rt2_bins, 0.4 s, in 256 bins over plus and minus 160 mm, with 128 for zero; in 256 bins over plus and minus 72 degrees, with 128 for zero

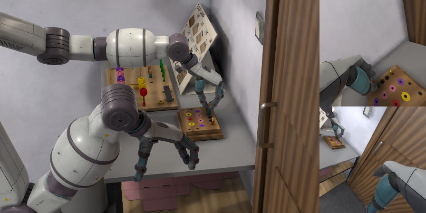R 469 -377 257, 0 0 -100, 100 0 0, 119, tips 21 -13 152, 30 130 154, 6 130 155. L 890 131 87, -1 3 -100, -90 44 3, 3, tips 22 -48 153, 34 -71 154, 9 -70 155. Base. Camera 8 -1395 1068, 36 80 -49, 90 -42 -3

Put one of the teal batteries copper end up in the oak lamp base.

0 128 128 128 128 128 128 0 128 128 128 128 128 128 128 128 128 128 128 122 128 128 128 255 128 128 128 128 128 128 128 128 128 128 128 128
